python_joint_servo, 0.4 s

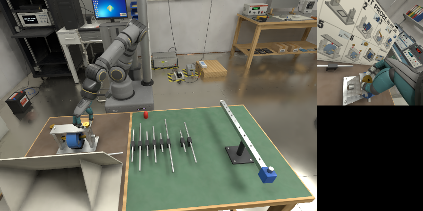R joints 98 -31 78 123 22 32 17, 446 -106 136, 0 1 -100, 70 -72 0, 20, tips 13 24 104, 19 55 105, 4 58 105. Torso joints 486. Base. Camera 1022 159 637, -80 5 -60, 9 100 -2
arm.servo_j([1.716, -0.538, 1.353, 2.152, 0.393, 0.551, 0.289])
arm.gripper.move(0.020)
arm.move_thumb(0.013, 0.024, 0.104)
arm.move_index(0.019, 0.055, 0.105)
arm.move_middle(0.004, 0.058, 0.105)
torso.move(0.486)
base.move(0.000, 0.000, 0.000)

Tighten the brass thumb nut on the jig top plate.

arm.servo_j([2.080, -1.056, 1.497, 1.779, 0.474, 1.225, 1.145])
arm.gripper.move(0.005)
arm.move_thumb(0.014, 0.036, 0.100)
arm.move_index(0.017, 0.046, 0.102)
arm.move_middle(0.004, 0.050, 0.102)
